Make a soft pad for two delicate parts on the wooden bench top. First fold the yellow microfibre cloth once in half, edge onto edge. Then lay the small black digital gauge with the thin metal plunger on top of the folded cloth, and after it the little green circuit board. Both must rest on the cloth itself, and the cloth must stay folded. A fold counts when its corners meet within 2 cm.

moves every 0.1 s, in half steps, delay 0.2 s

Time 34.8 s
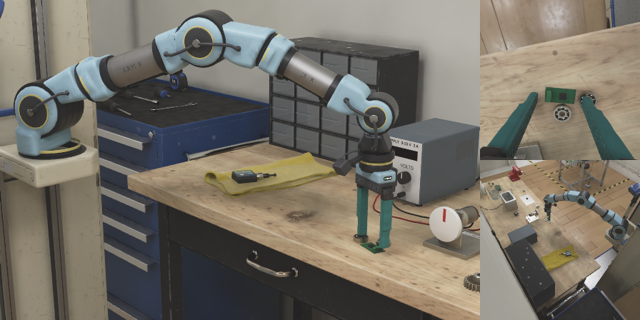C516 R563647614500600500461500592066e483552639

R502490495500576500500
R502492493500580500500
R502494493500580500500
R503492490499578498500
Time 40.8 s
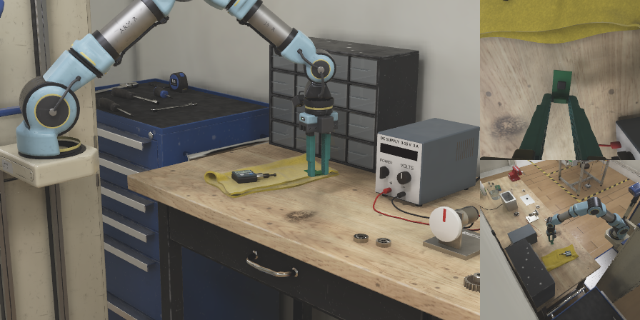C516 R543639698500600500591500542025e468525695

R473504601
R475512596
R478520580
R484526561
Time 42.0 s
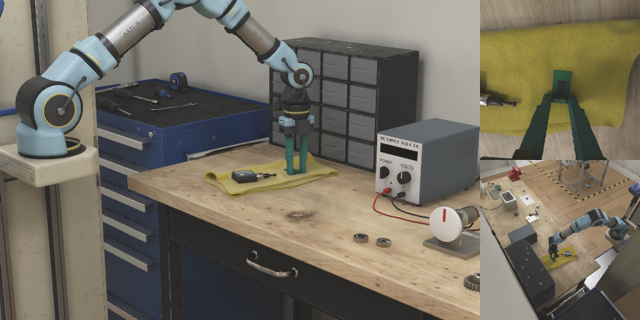C516 R534650733500600500591500542025e465532714

hold
hold
hold
hold
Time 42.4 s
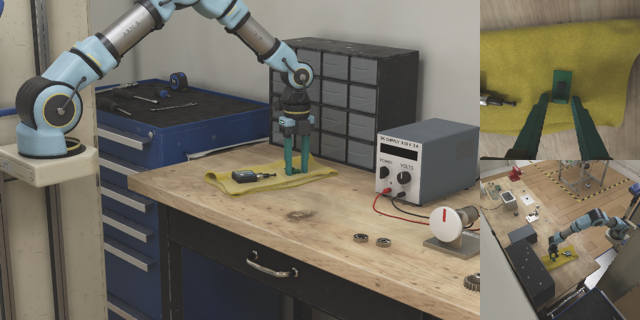C516 R534650733500600500591500542037e465532714

hold
R500476500500500500540
R497450499500500500540
R494422494500500500534
R487408488
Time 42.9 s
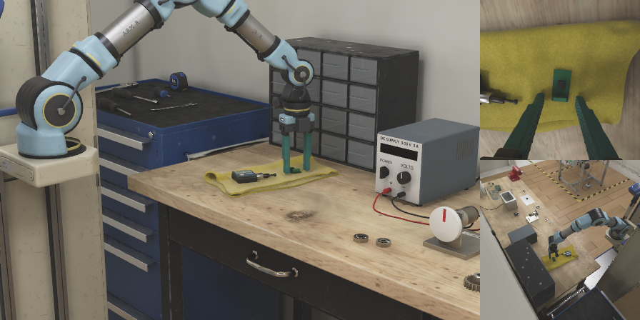C516 R534645733500600500591500542055e463529713

R475402479
R467410474
R471428474
R478450480
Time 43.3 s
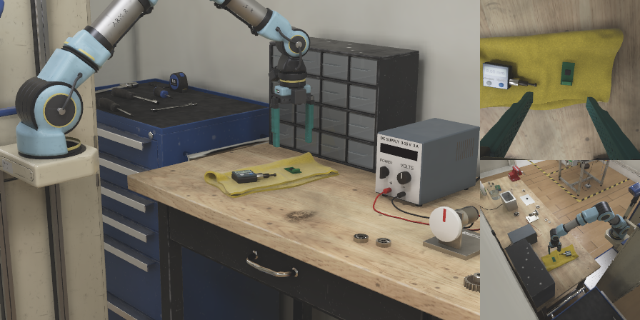C516 R530628730500600500591500542080e456521710

R488472490
hold
hold
hold
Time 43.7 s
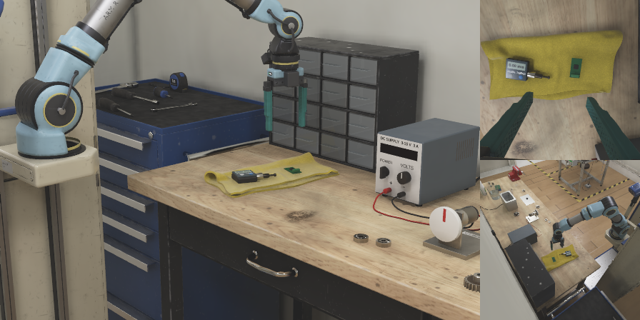C516 R526619727500600500591500542080e450513705

hold
hold
hold
hold
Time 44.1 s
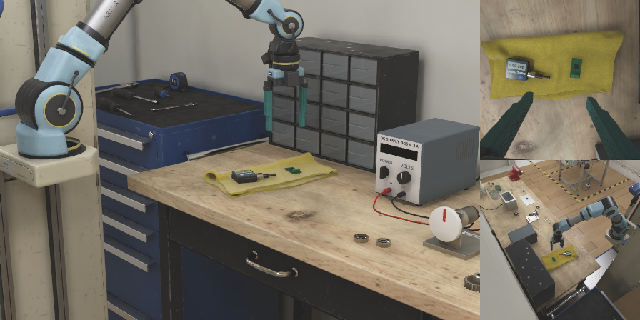C516 R526619727500600500591500542080e450514706

hold
hold
hold
hold
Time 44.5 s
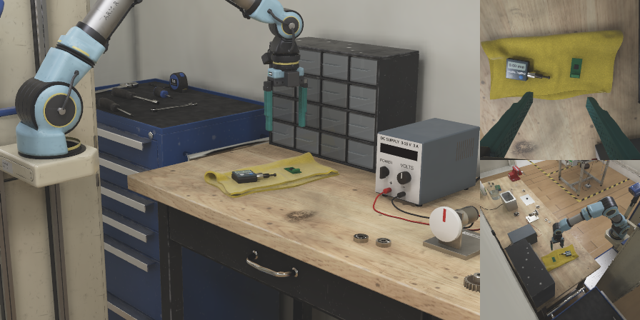C516 R526619727500600500591500542080e450514706

done
